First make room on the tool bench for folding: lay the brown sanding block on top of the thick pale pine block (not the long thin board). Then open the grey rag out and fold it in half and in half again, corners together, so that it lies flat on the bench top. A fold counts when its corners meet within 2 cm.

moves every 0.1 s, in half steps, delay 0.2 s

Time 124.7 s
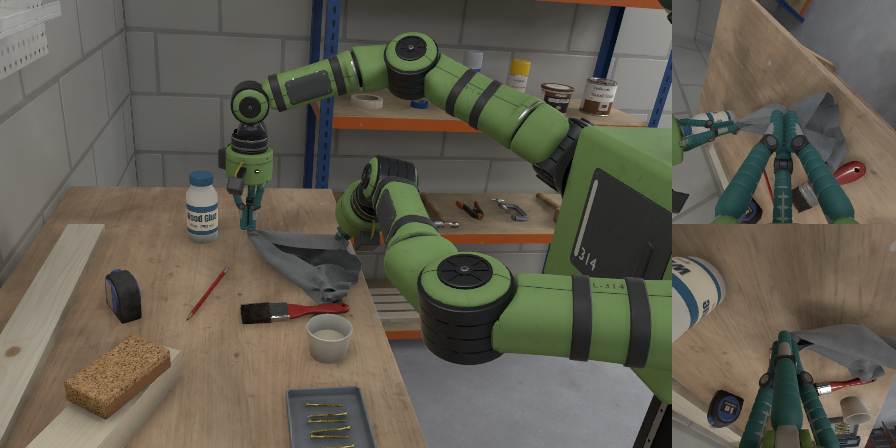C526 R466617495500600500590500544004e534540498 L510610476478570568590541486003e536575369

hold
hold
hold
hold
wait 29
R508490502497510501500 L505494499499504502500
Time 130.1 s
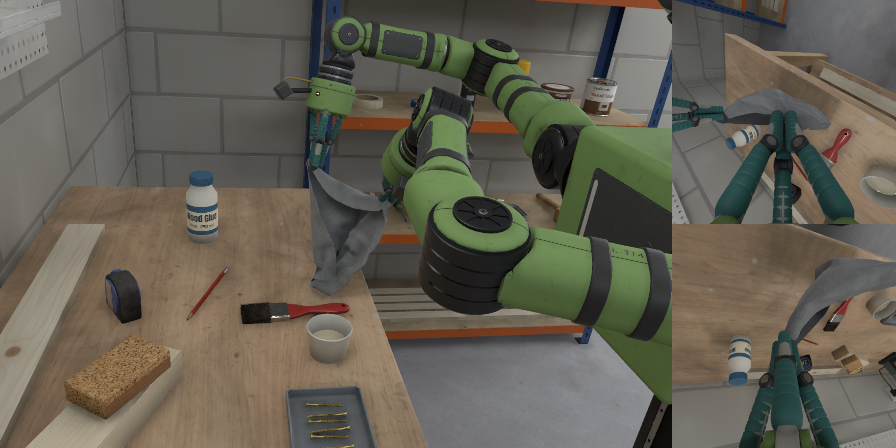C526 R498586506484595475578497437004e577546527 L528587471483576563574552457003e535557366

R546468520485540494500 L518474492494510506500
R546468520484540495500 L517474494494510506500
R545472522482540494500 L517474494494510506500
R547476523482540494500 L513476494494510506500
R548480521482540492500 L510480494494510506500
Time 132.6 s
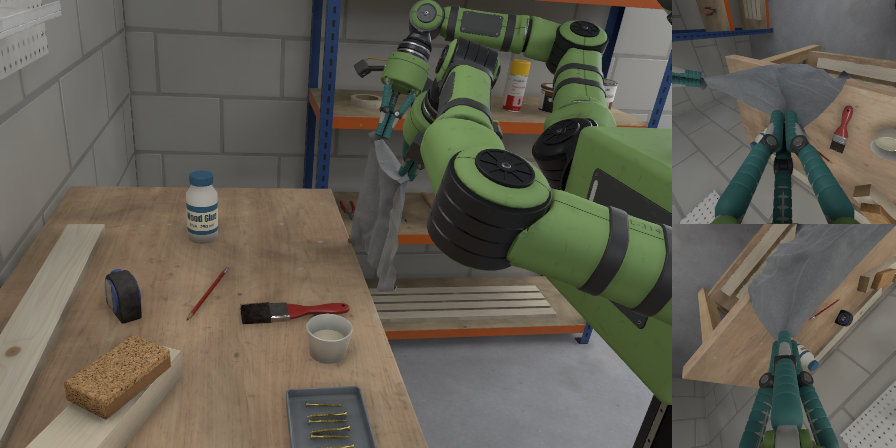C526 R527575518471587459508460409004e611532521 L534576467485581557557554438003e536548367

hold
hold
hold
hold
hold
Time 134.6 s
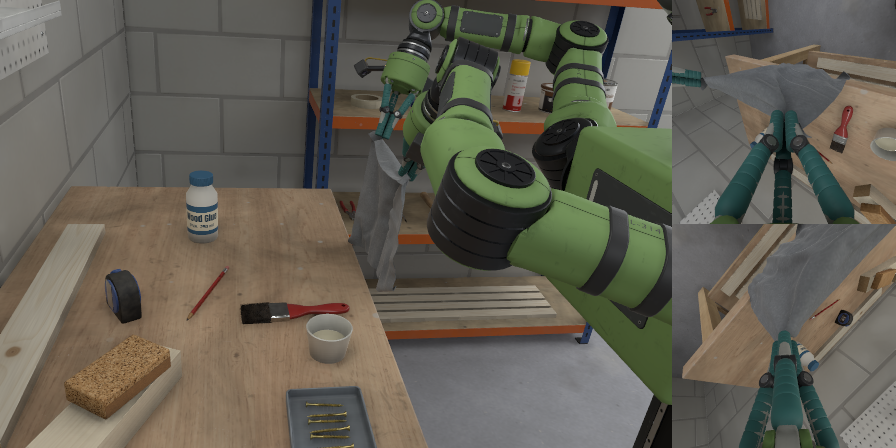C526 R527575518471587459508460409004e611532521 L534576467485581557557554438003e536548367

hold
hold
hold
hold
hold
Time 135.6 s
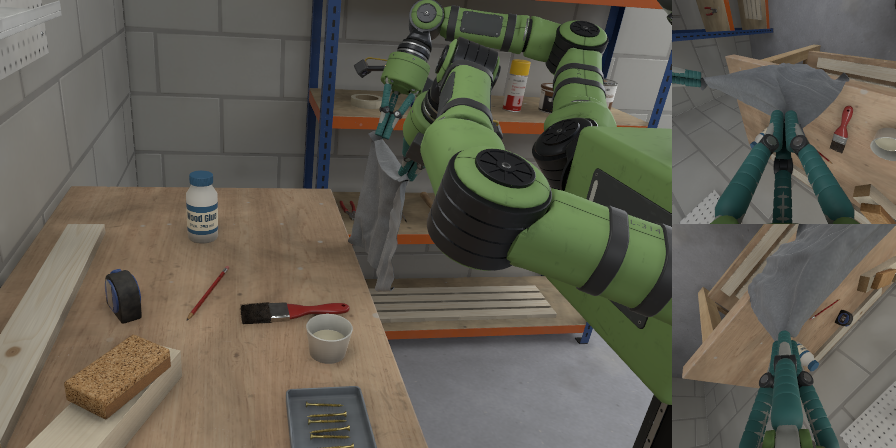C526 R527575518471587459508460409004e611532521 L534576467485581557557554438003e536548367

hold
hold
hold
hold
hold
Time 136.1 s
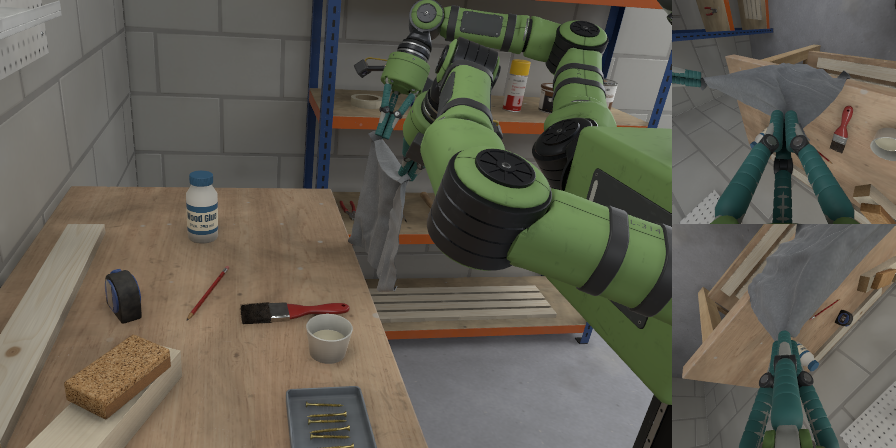C526 R527575518471587459508460409004e611532521 L534576467485581557557554438003e536548367

hold
hold
hold
hold
hold
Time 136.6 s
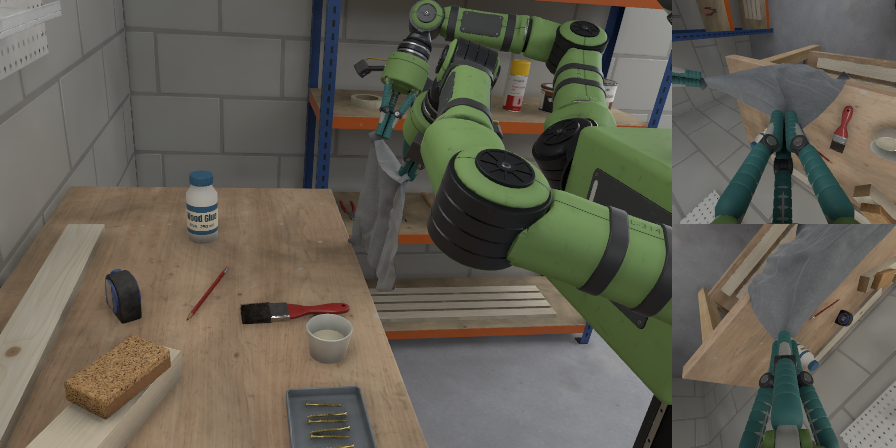C526 R527575518471587459508460409004e611532521 L534576467485581557557554438003e536548367

hold
hold
hold
hold
hold
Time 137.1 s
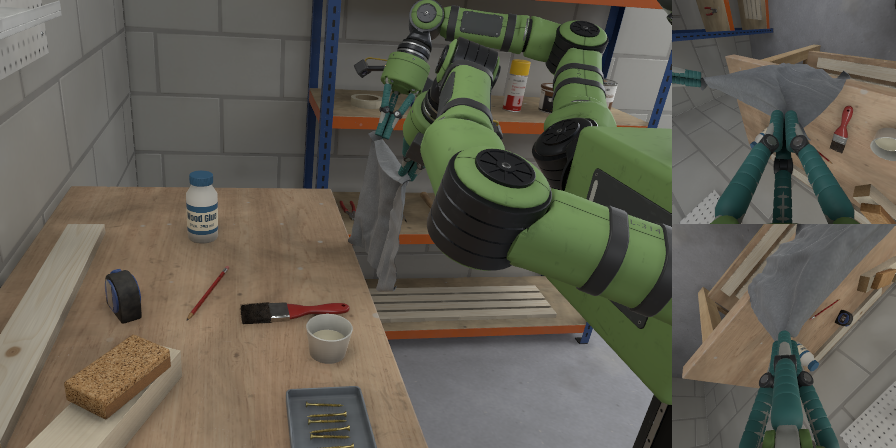C526 R527575518471587459508460409004e611532521 L534576467485581557557554438003e536548367

hold
hold
hold
hold
hold
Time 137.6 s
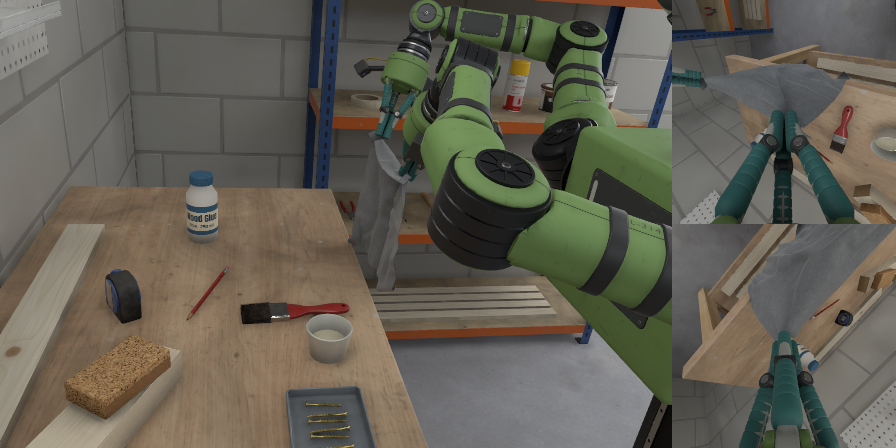C526 R527575518471587459508460409004e611532521 L534576467485581557557554438003e536548367

hold
hold
hold
hold
hold
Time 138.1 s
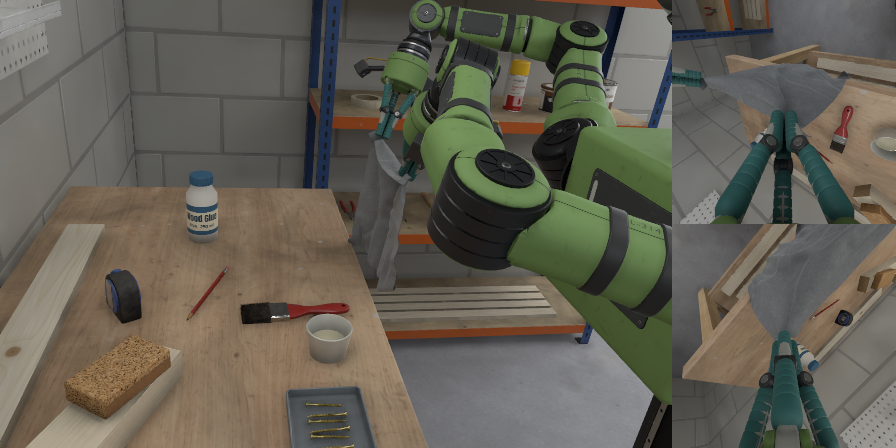C526 R527575518471587459508460409004e611532521 L534576467485581557557554438003e536548367

hold
hold
hold
hold
hold
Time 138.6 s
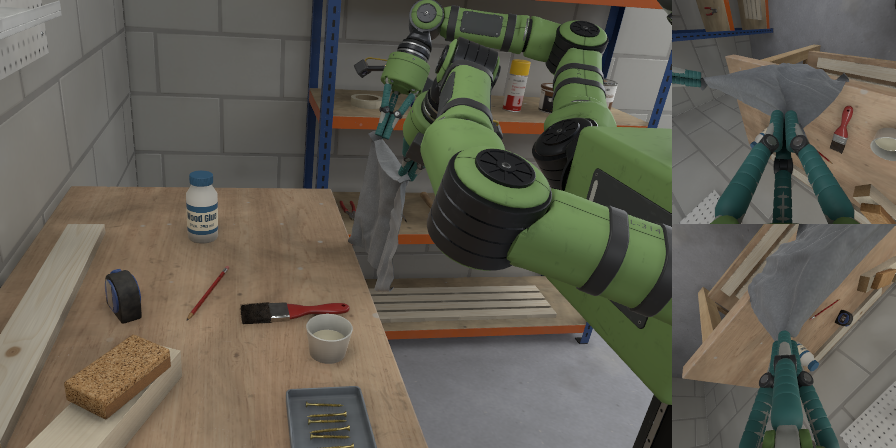C526 R527575518471587459508460409004e611532521 L534576467485581557557554438003e536548367

hold
R497526498 L498526499
R494554499 L494552499498500499500
R484578495500502500500 L485576498498498496500
R472584496502502501500 L471580497498496496500
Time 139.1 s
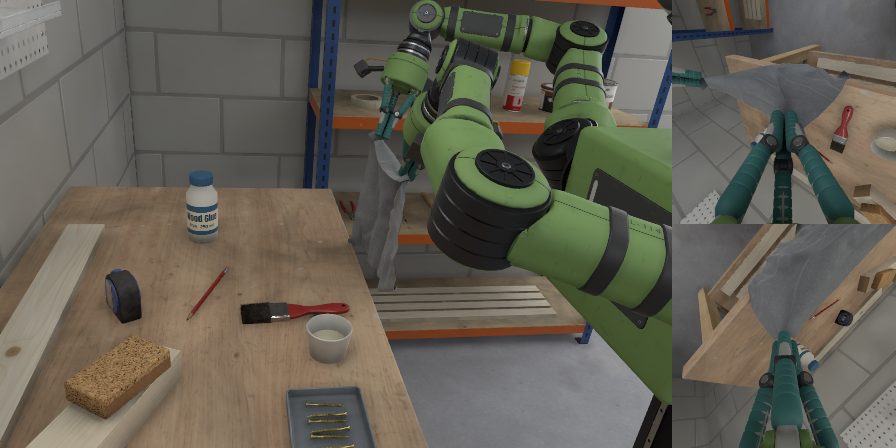C526 R527577517471587460508460409004e611533521 L534578467485581557557554438003e536550367

R456574493502502504500 L456572493498494499500
R442558489506502506500 L442558489498492503500
R431544488508502507500 L431544488497490505500
R426536487507504508500 L426538487499490506500
R425536489507504508500 L426536487500490504500
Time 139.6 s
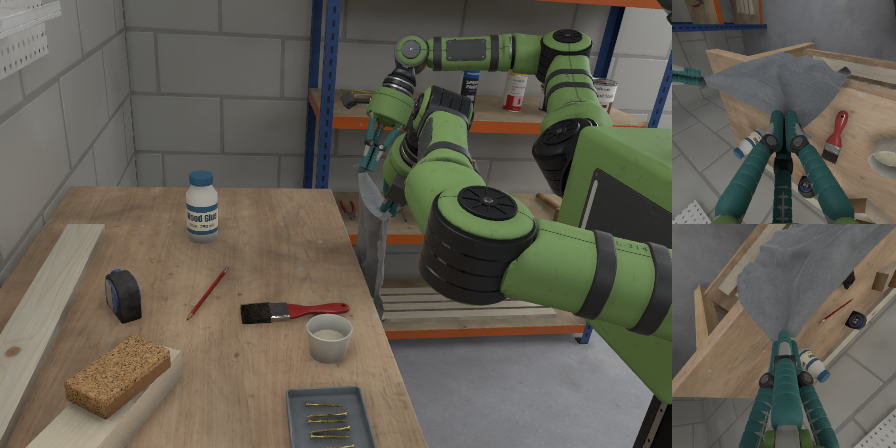C526 R518594516468587462508462408004e603537525 L525594466483582555560553440003e534557365

R425536489507506508500 L428538488501490505500
R426538487507506508500e444506505 L430540489504488509500
R429540487506508510500e439490497 L432540490505486512500
R429542487506508510500e436476491 L433542489506486513500
R429542487504508509500e434478487 L434542487506486513500
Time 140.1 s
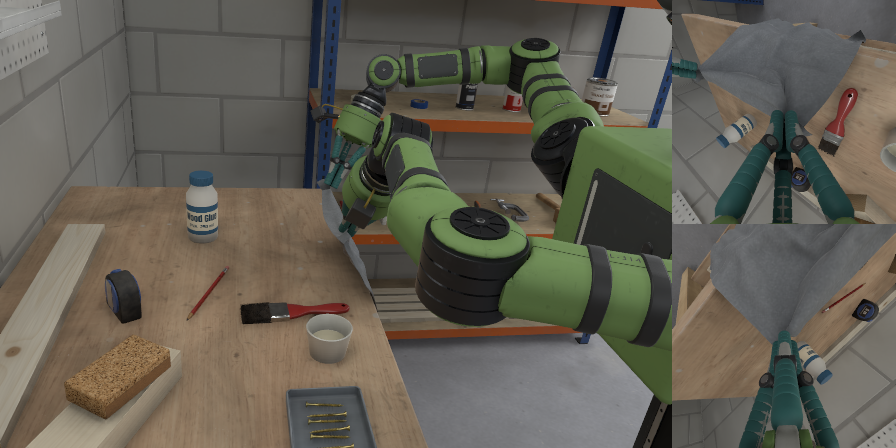C526 R501602513462586467507467406004e590540527 L509602463474581553562556445003e534562364

R429542487504508509500e430480485 L435544488506486513500
R430542489506508510500e429486482 L434542490506486513500
R430542489507508508500e429488480 L434542490507486511500
R430540489507508508500e427496479 L434544490506486513500
R427540486506510510500e425504478 L434544490506486513500
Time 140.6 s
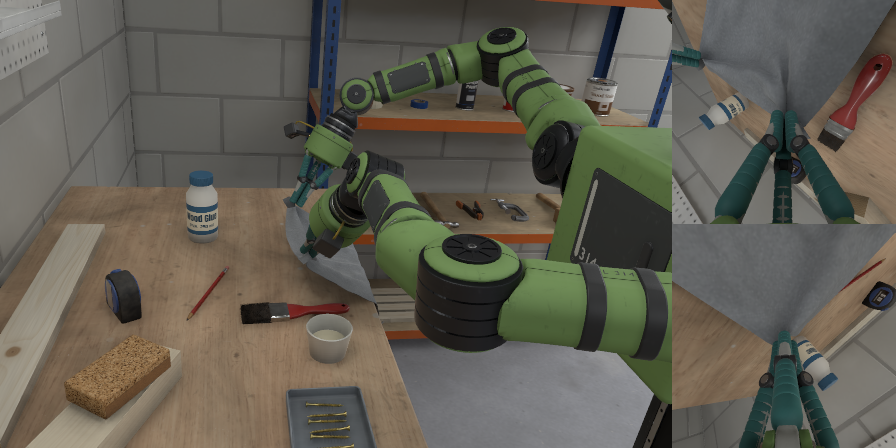C526 R485612511454585473503471404004e574537523 L493612461461575554561564455003e534569363

R427542486506510510500e427506474 L434544490505486512500
R429542487506508510500e426510471 L434542490505486512500
R431540488506508510500e429516471 L437542489507486511500
R437536489504506509500e439520474 L443538490507486511500
R448530491503506506500 L454530492506488510500
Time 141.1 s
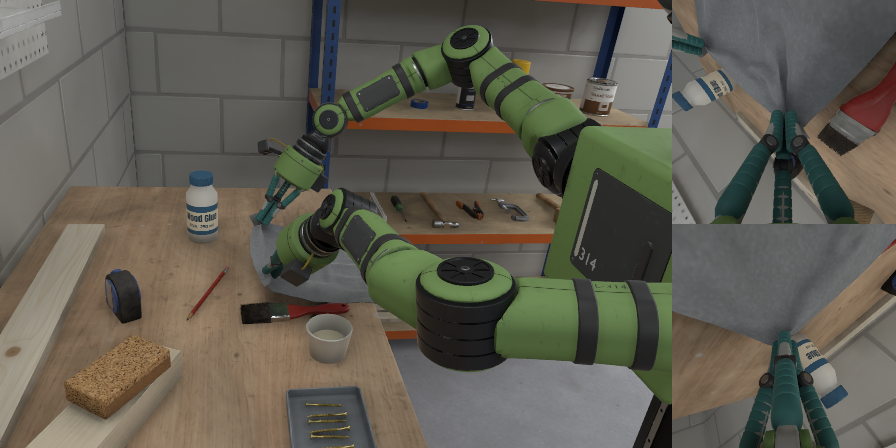C526 R469622508448583480498475403004e558539518 L478622459449569552560572464003e536576366

R467518493 L471518495
hold
hold
hold
hold
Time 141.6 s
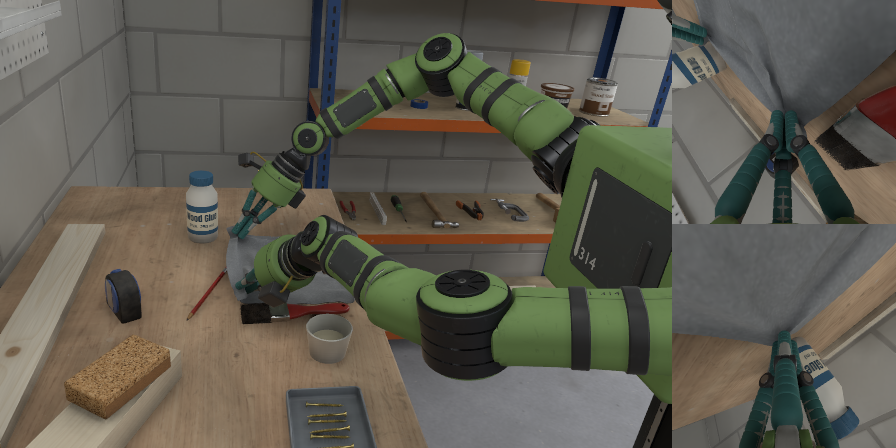C526 R461627506444581483496477403004e551542514 L471627457442564551558576470003e537579368

hold
hold
hold
hold
hold
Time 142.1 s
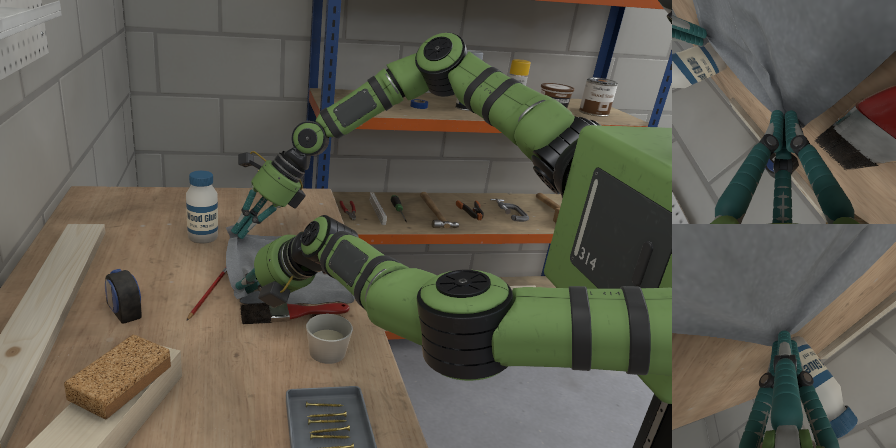C526 R461627506444581483496477403004e551541514 L471627457442564551558576470003e537579368

hold
hold
hold
hold
hold
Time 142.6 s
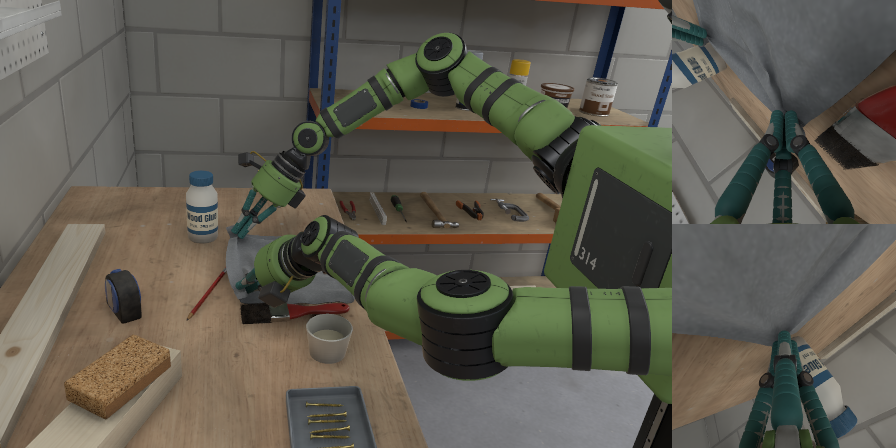C526 R461627506444581483496477403004e551541514 L471627457442564551558576470003e537579368

hold
hold
hold
hold
hold
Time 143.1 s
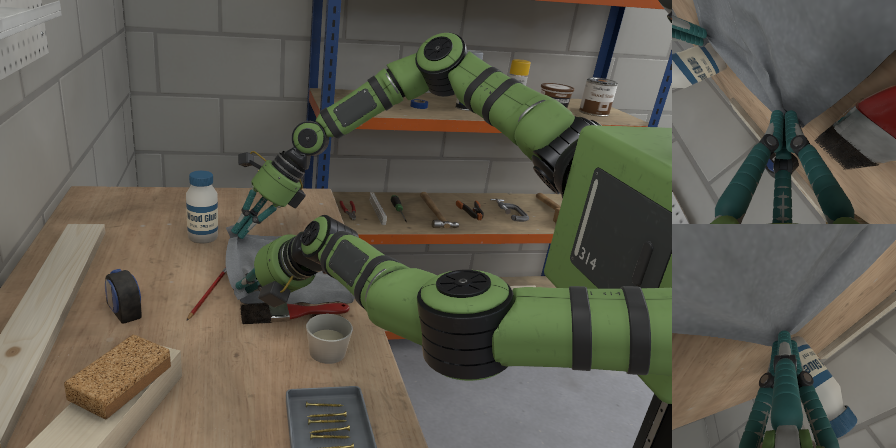C526 R461627506444581483496477403004e551541514 L471627457442564551558576470003e537579368

hold
hold
hold
hold
hold
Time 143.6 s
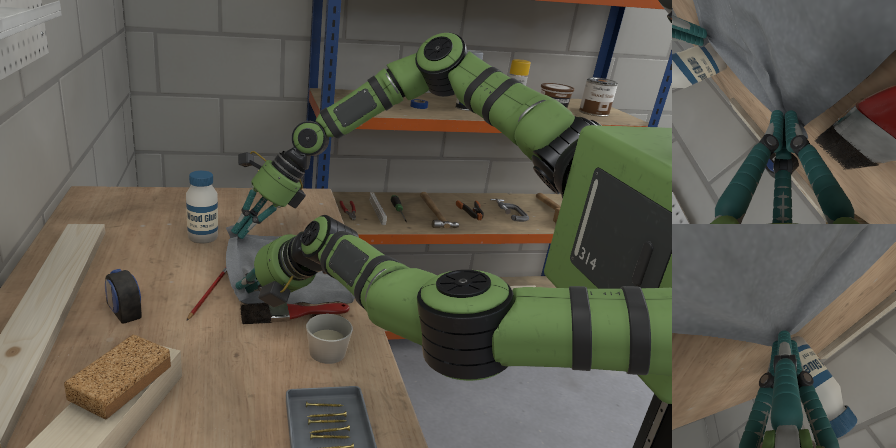C526 R461627506444581483496477403004e551541514 L471627457442564551558576470003e537579368

hold
hold
hold
hold
hold
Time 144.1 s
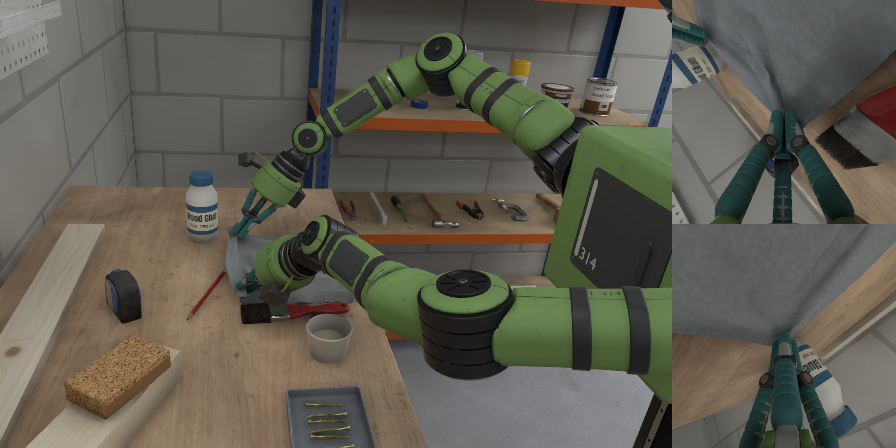C526 R461627506444581483496477403004e551541514 L471627457442564551558576470003e537579368

hold
hold
hold
hold
hold
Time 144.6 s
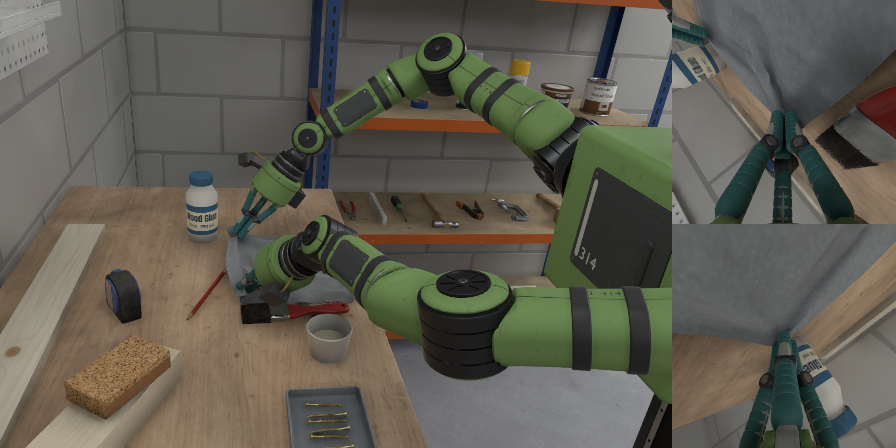C526 R461627506444581483496477403004e551541514 L471627457442564551558576470003e537579368

hold
hold
hold
hold
hold
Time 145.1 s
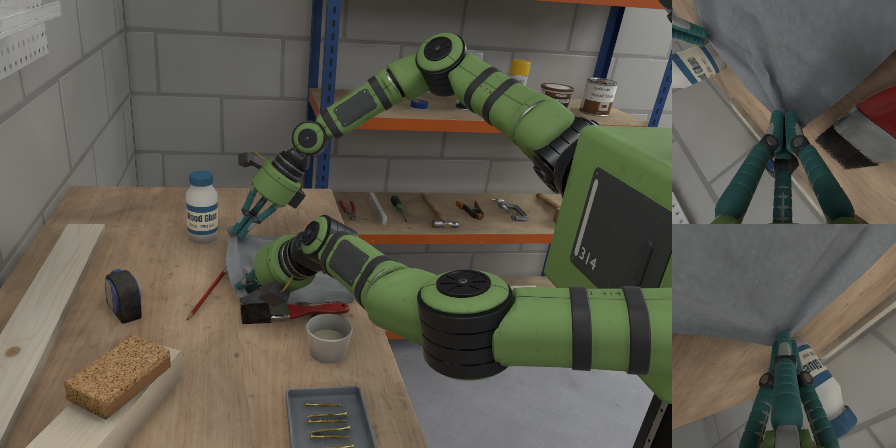C526 R461627506444581483496477403004e551541514 L471627457442564551558576470003e537579368

hold
hold
hold
hold
hold
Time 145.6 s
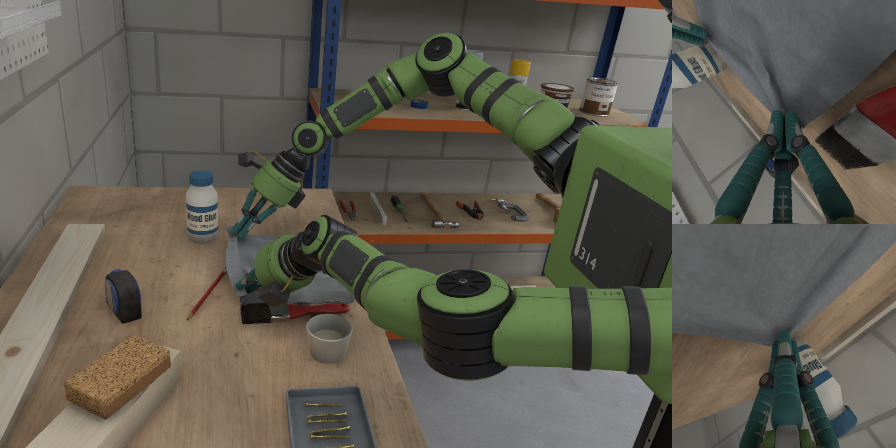C526 R461627506444581483496477403004e551541514 L471627457442564551558576470003e537579368

hold
hold
hold
hold
hold
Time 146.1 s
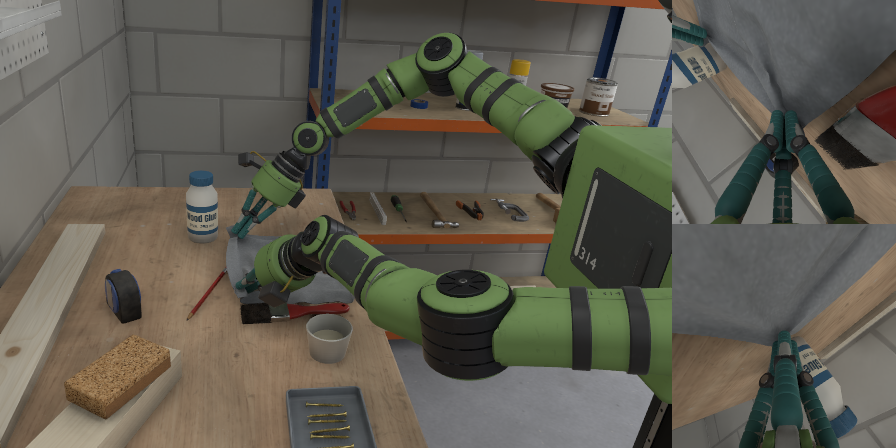C526 R461627506444581483496477403004e551541514 L471627457442564551558576470003e537579368

hold
hold
hold
hold
hold
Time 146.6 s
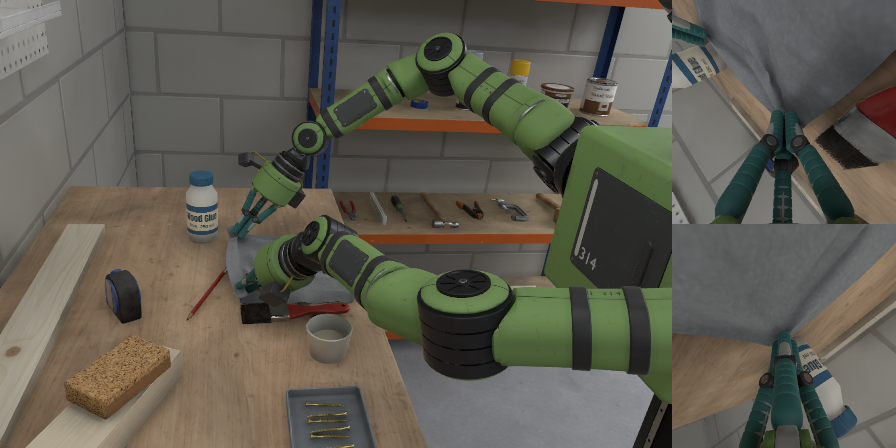C526 R461627506444581483496477403004e551541514 L471627457442564551558576470003e537579368

hold
hold
hold
hold
hold
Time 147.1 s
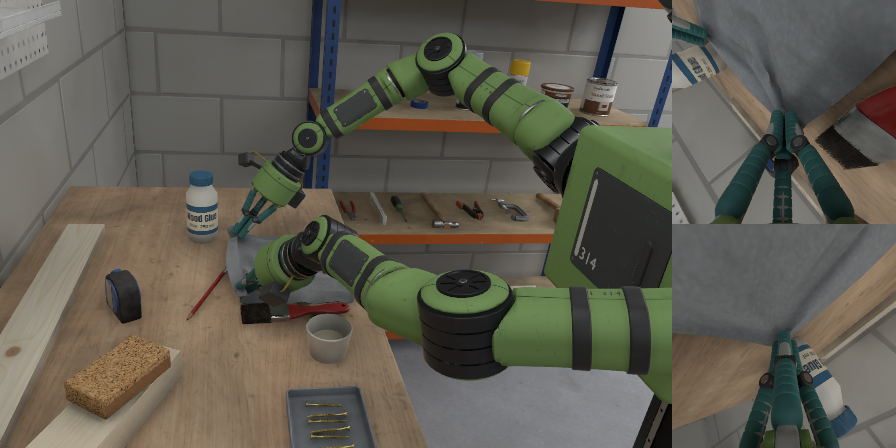C526 R461627506444581483496477403004e551541514 L471627457442564551558576470003e537579368

hold
hold
hold
hold
hold
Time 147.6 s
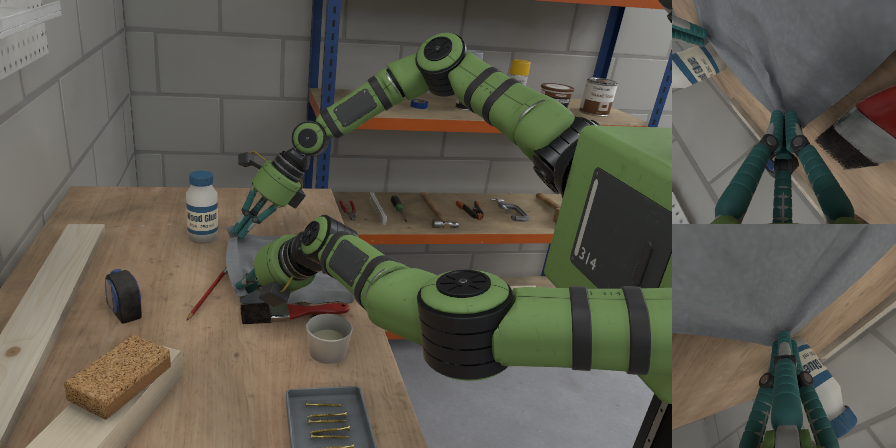C526 R461627506444581483496477403004e551541514 L471627457442564551558576470003e537579368

hold
hold
hold
hold
hold
hold
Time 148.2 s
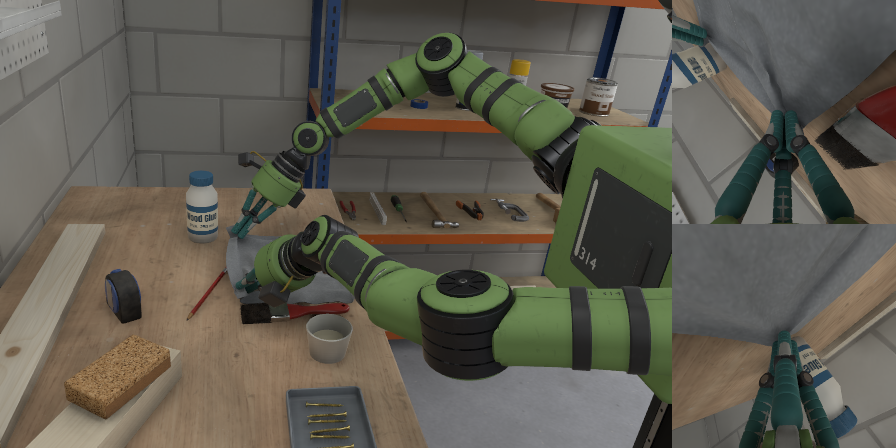C526 R461627506444581483496477403004e551541514 L471627457442564551558576470003e537579368

hold
hold
hold
hold
hold
hold
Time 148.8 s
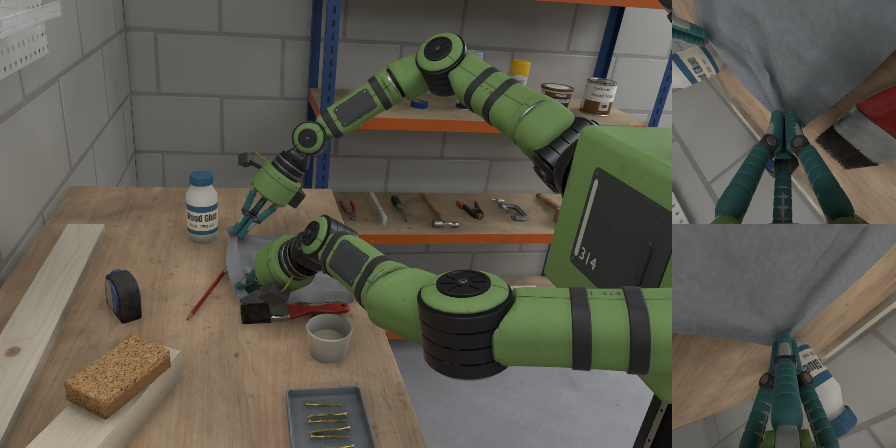C526 R461627506444581483496477403004e551541514 L471627457442564551558576470003e537579368

hold
hold
hold
hold
hold
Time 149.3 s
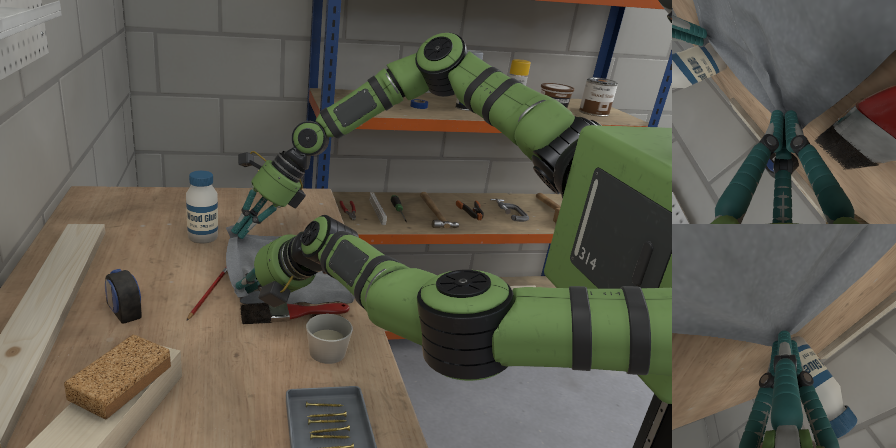C526 R461627506444581483496477403004e551541514 L471627457442564551558576470003e537579368

hold
hold
hold
hold
hold
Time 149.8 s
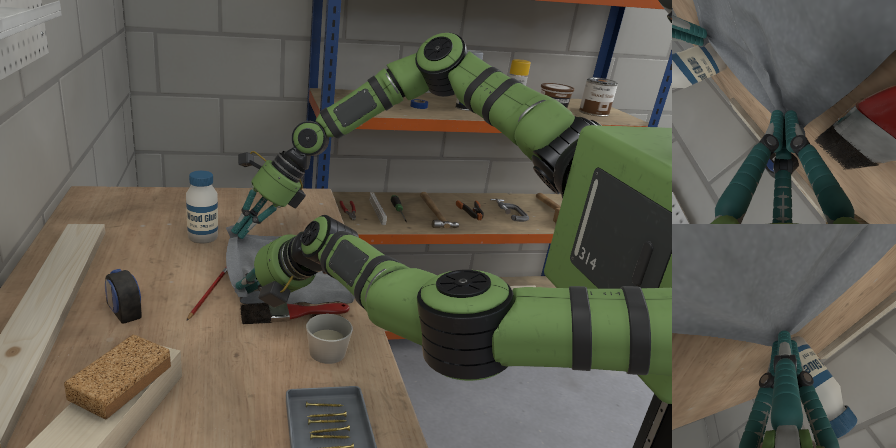C526 R461627506444581483496477403004e551541514 L471627457442564551558576470003e537579368

hold
hold
hold
hold
hold
hold
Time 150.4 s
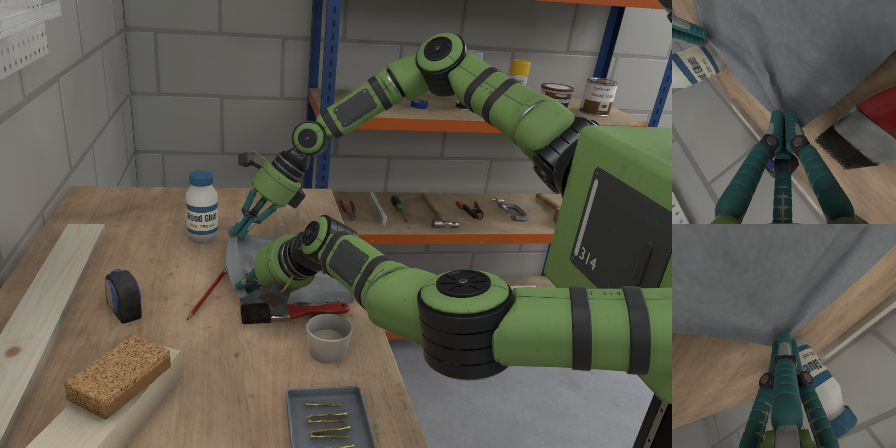C526 R461627506444581483496477403004e551541514 L471627457442564551558576470003e537579368

R500506500500500500522 L500506500500500500530
R500512500 L500512500
R500512500 L500512500
R499504502 L500506500
R501484503504496500500 L501494498500500496500
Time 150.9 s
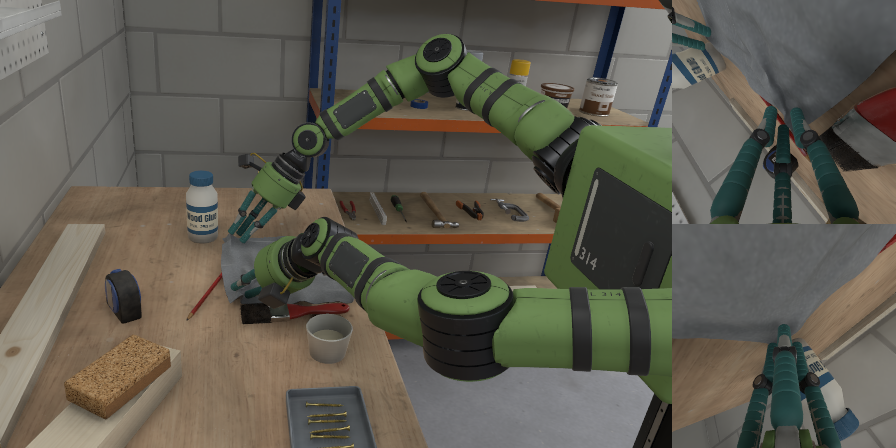C526 R461628506444581483496477403026e551542514 L471628457442564551558576470032e537579368

R503466502509490501500 L502474497501498494500
R507452500516482500500 L506458494502498492500
R514450499522478499500 L510456494503498490500
R523456504525472493500 L519460495503498488500
R531466506524468491500 L527472497500498484500
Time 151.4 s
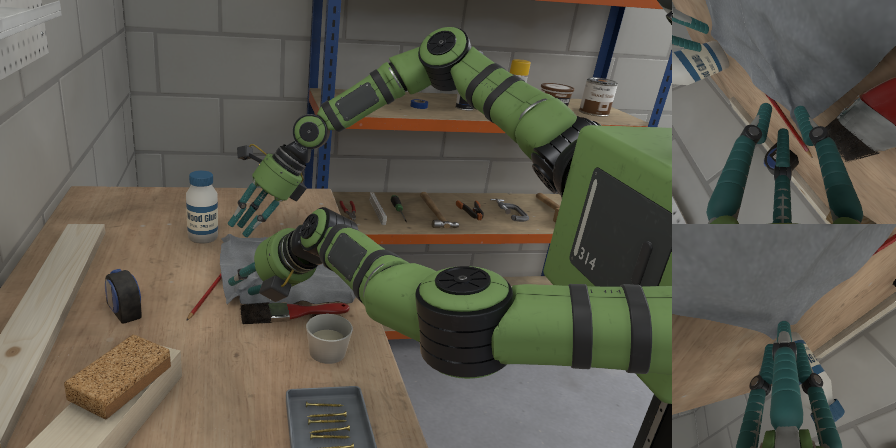C526 R462621507445582485505485401026e553537514 L472622457445566551561574471033e536576366

R538476510523466488500 L536480502501498482500
R542482511523466488500 L539486504500496479500
R545484510523466488500 L542488503500496479500
R545484510521466487500 L542488503502498480500
R545486510522466485500 L542490503502498480500
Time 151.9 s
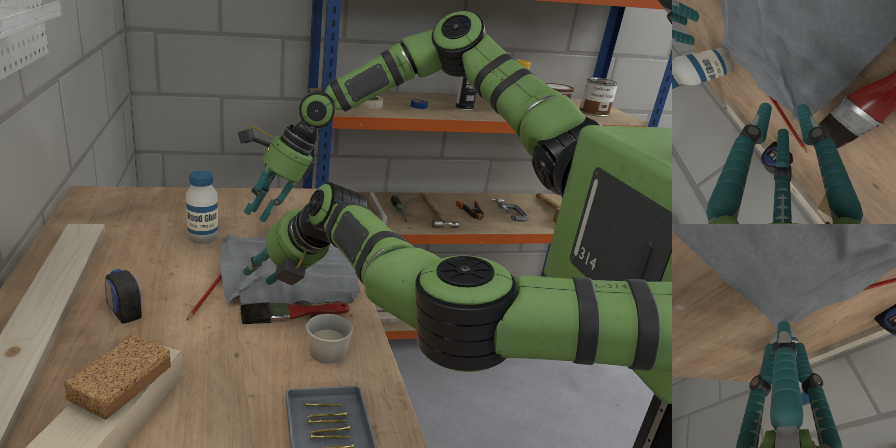C526 R471615508456589488530502405026e558531514 L480618457453573550572564474034e535573364

R544486512522464485500 L542490503502498480500
R544486512522464485500 L544490504500498479500
R544486512521464487500 L544490504500498479500
R545488510521466487500 L543492506500498479500
R545492510520466486500 L541494505502496480500
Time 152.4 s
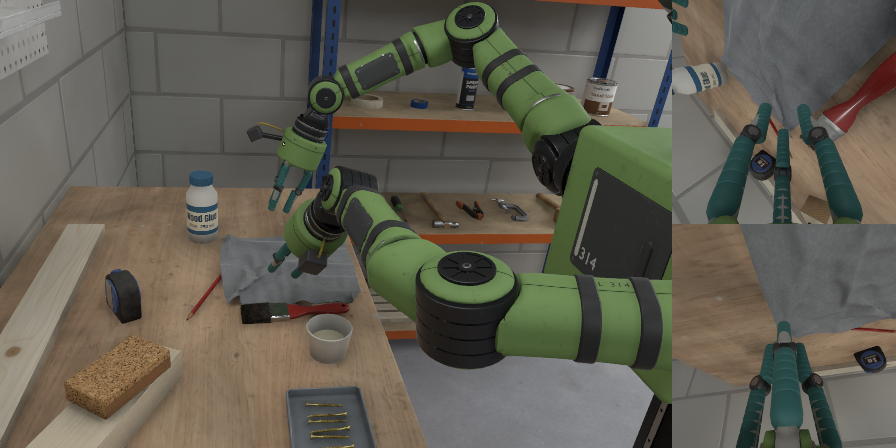C526 R481612511468595494556513418026e562527515 L489615457464579550581553476034e534571363

R545500510515464486500 L538500506501496482500
R545510510511460485500 L535504507500496484500
R545516510508460486500 L533508510497496485500
R544518512506460485500 L532510512498496487500
R546518513506460485500e511508509 L533512510498496487500
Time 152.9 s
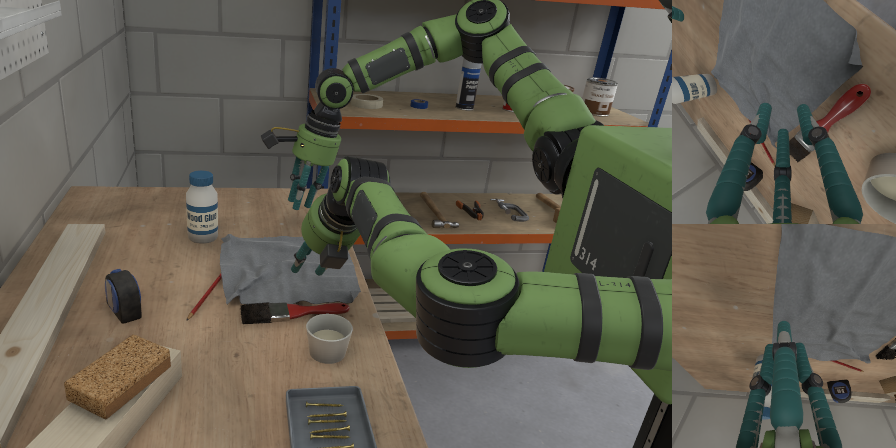C526 R491612513479598497579515440026e566527516 L498615459474583550588541478034e535571364

R545518510506460485500 L533512507499496486500
R546518508506460485500 L533510510499496486500
R545516510506460485500 L532510509499496486500
R544516512506462485500 L531510511498496487500
R540516511505466487500 L527510509498496487500
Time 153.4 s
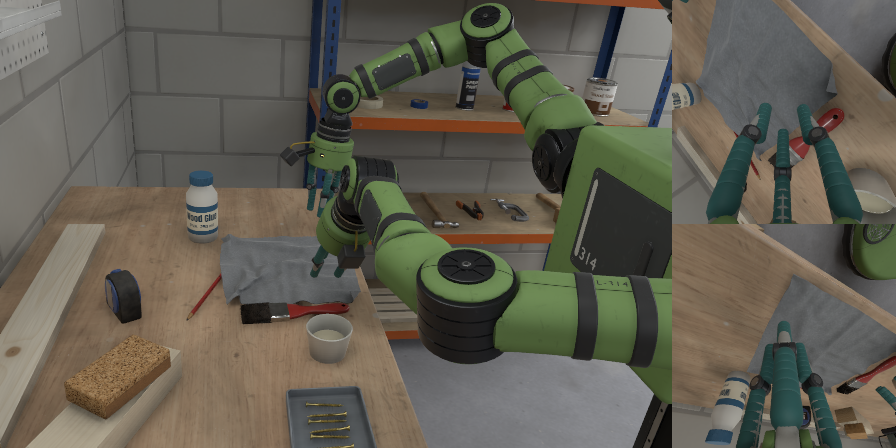C526 R501616515492600498595507468026e569529518 L505618461481586548593531481034e535572366

R533514507504472489500 L522508506499496490500
R523510504504478493500 L517506503498496492500
R515504502 L511502502
R506502501501494498500
hold
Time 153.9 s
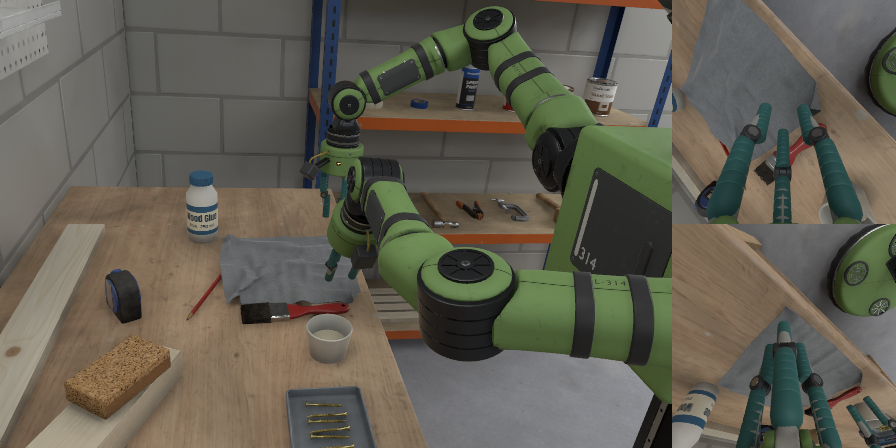C526 R508619517499600500599501489026e571529519 L510619462486588546596524484034e536573368

hold
hold
R502524497
R504546493501502498500
R505556491
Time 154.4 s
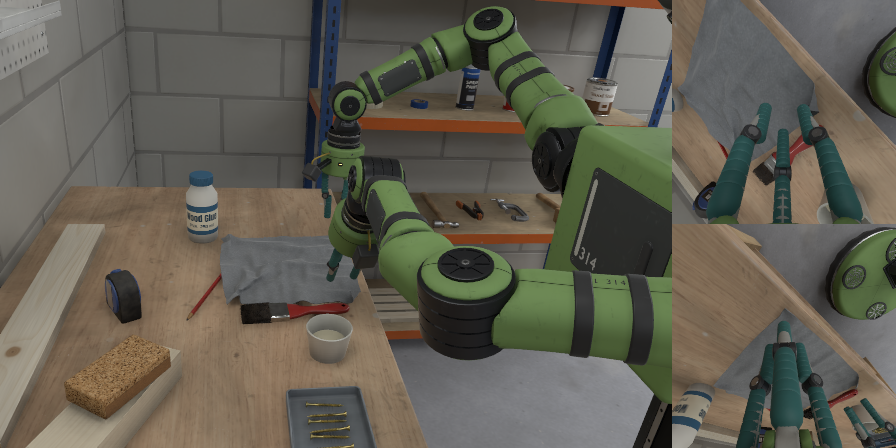C526 R508619517499600500599501490026e571530519 L510619462486588546596524484034e536573368

R501546494
R502532497
R501520498
R501516498e494504499 L502500501
R500514500e494504499
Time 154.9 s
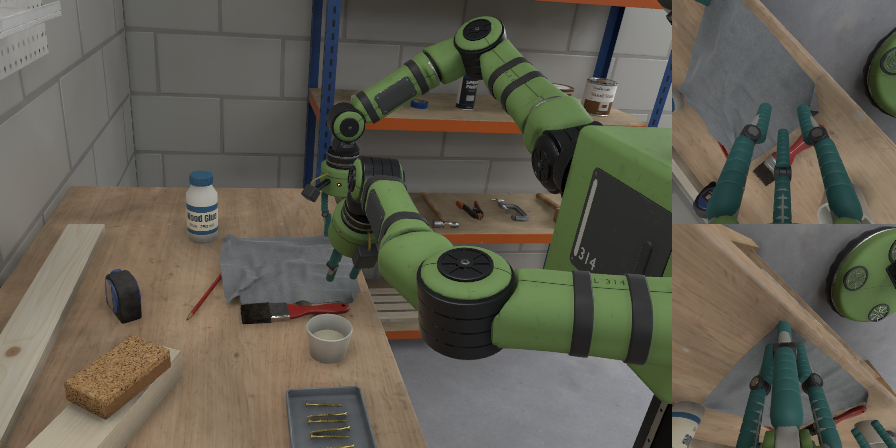C526 R509629516500600500599500489026e568534520 L510619462486588546596524484034e536573368

R500510500e494502499
hold
hold
hold
hold
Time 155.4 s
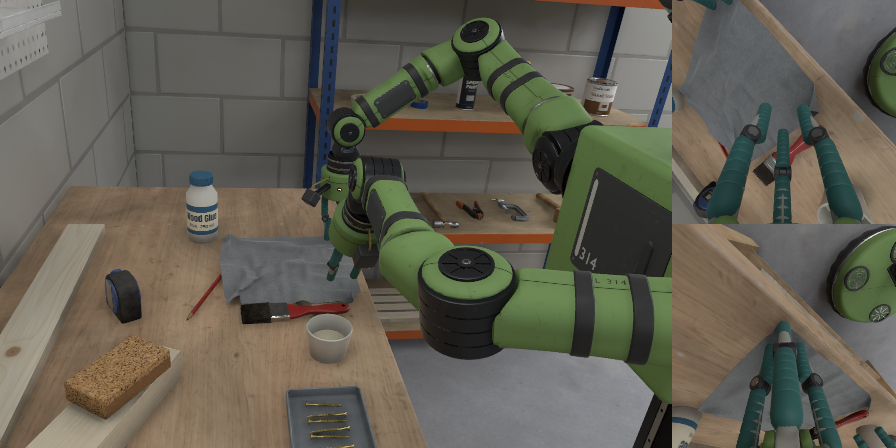C526 R509631516500600500599500489026e567535520 L510619462486588546596524484034e536573368

R500504500
hold
R500506500
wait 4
R500504500500500500490
R500504500500500500490
R500504500500500500490
R499504502500500500492
R499504502500500500492
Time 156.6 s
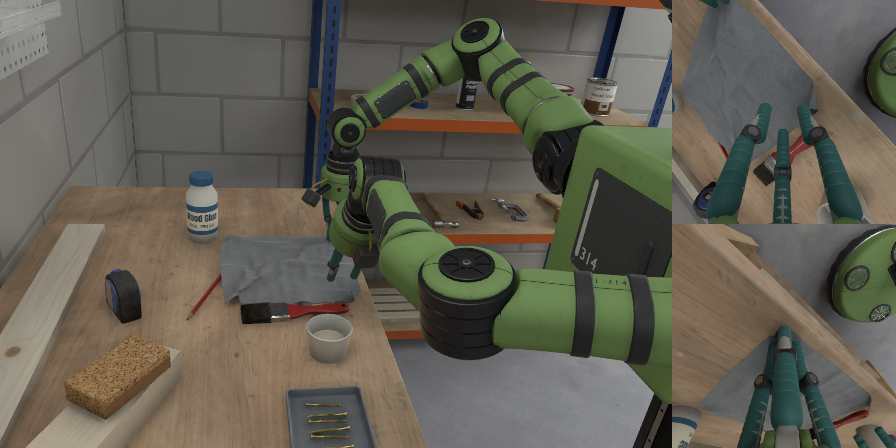C526 R509631516500600500599500489016e567535520 L510619462486588546596524484034e536573368

R499502502500500500495
R500504500
hold
hold
hold
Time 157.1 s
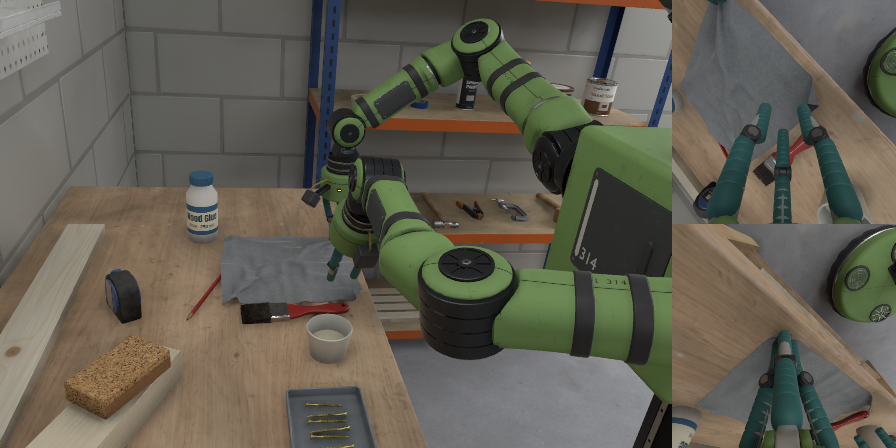C526 R509631516500600500599500489005e567535520 L510619462486588546596524484034e536573368

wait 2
L518512501496504500500
L534522501490508501500
L538528501488510500500
R502504501 L528526500490508501500
L516524500
L511524502
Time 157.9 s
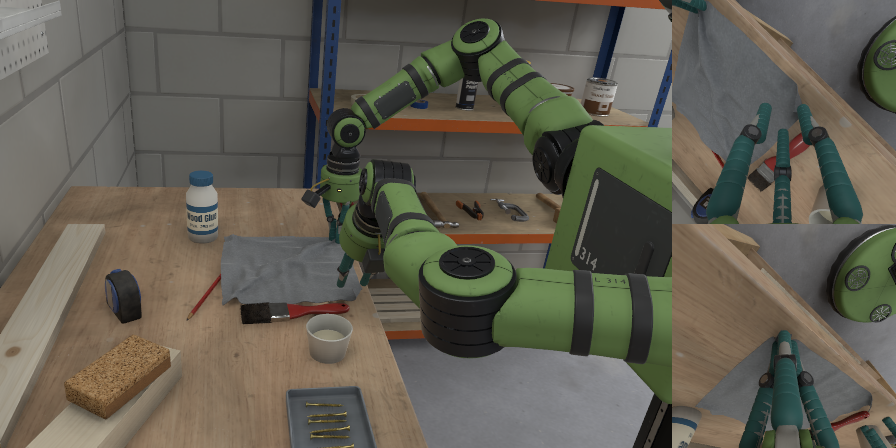C526 R509631516500600500599500489005e567535520 L516623462488590542595523478034e536574370

L506524501
L503524502500502500500
L502524501
L500522500
L502514501
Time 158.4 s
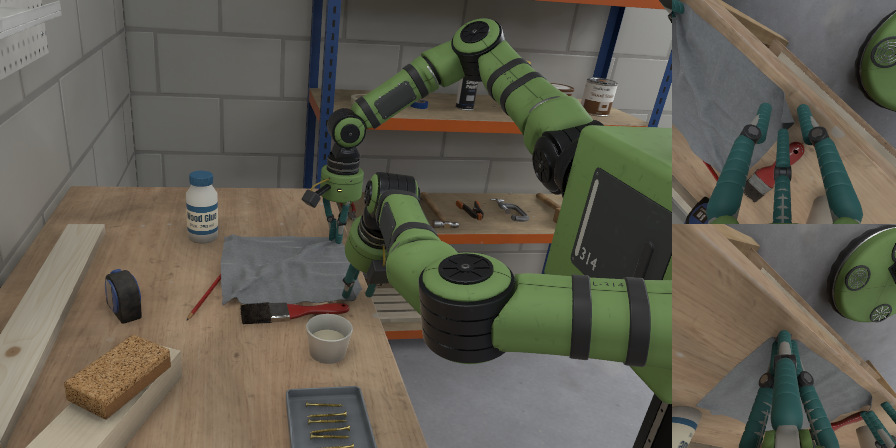C526 R509631516500600500599500489005e567535520 L518629462488590541594523476034e537576370

L500510500
hold
R499504502 L497508501499500502500
L497508501
hold
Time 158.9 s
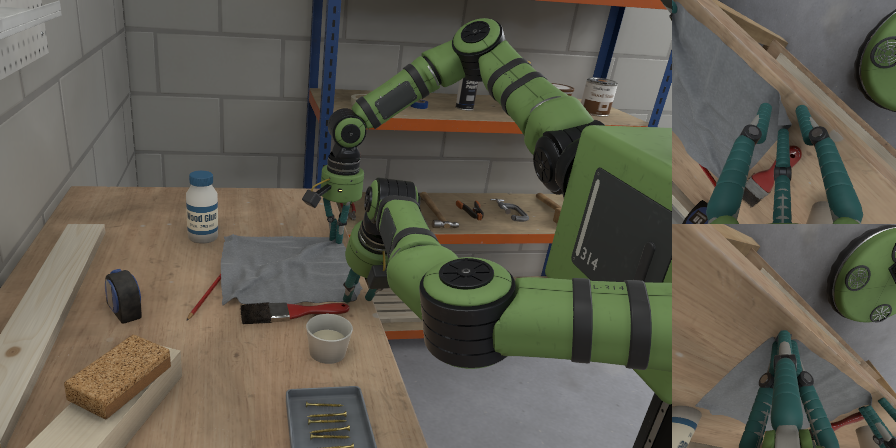C526 R509631516500600500599500489005e567535520 L518629462488590541594523476033e537577370

hold
L496500502
L494492503
L492492509501500503500
L491494516
